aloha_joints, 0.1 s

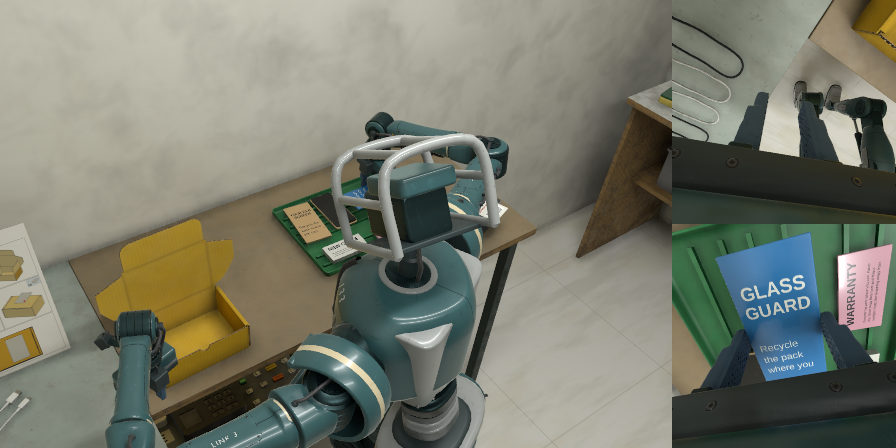R joints 99 92 -107 90 -90 83 -66, 356 -569 84, 0 0 -100, -90 43 0, 71. L joints 97 67 -97 118 -88 89 -136, 393 287 133, 0 0 -100, -13 -99 0, 32. Torso joints 379. Base. Camera -241 811 1274, 34 -67 -66, -87 -49 5
[1.692, 1.170, -1.689, 2.061, -1.534, 1.546, -2.379, 0.29, 1.736, 1.604, -1.862, 1.574, -1.579, 1.447, -1.153, 0.65, 0.379, 0.000, 0.000, 0.000]

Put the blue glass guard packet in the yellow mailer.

[1.692, 1.170, -1.689, 2.061, -1.534, 1.545, -2.380, 0.29, 1.735, 1.606, -1.859, 1.589, -1.580, 1.450, -1.141, 0.56, 0.379, 0.000, 0.000, 0.000]
